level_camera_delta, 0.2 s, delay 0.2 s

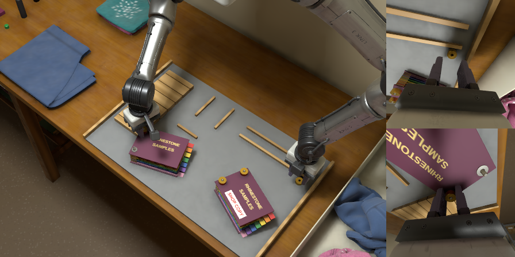R -147 1289 923, 0 100 0, -81 0 -59, 22. L 311 1304 774, -1 100 0, 76 1 -65, 34. Base. Camera 2185, 0 81 58, 100 0 0

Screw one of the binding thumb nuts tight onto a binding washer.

R501500499500500500515 L501500500 B500500500
